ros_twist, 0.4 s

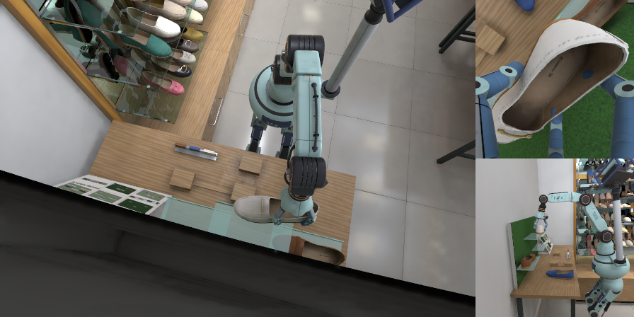R 563 102 417, 21 5 -98, 95 24 22, 79, tips 0 -51 147, 34 28 147, -39 25 147. Base. Camera 737 -12 1291, -33 -9 -94, -24 97 -1

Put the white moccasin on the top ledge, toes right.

twist: {linear: {x: 0.154, y: -0.122, z: -0.028}, angular: {x: 0.00, y: 0.01, z: -0.40}}
gripper: {position: 0.064}
thumb: {thumb_x: 0.000, thumb_y: 0.000, thumb_z: 0.000}
index: {index_x: 0.000, index_y: 0.000, index_z: 0.000}
middle: {middle_x: 0.000, middle_y: 0.000, middle_z: 0.000}
cmd_vel: {linear: {x: 0.000, y: 0.000}, angular: {z: 0.000}}
